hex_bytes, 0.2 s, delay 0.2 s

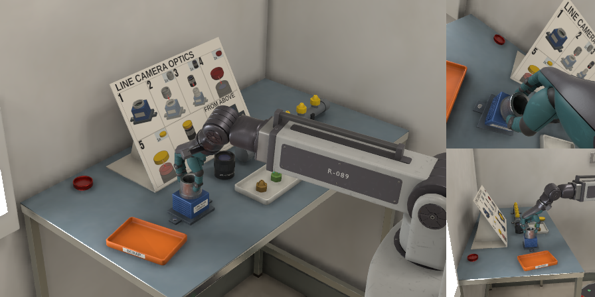R -75 987 1520, -1 100 1, -59 -1 81, 42, tips 17 15 122, 24 72 123, 7 74 123, -8 29 64, -17 31 57. Camera 1079, 0 51 86, 100 -1 0

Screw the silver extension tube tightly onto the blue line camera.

8008008008058209A8B56800800800800800800800800800800800800800800800
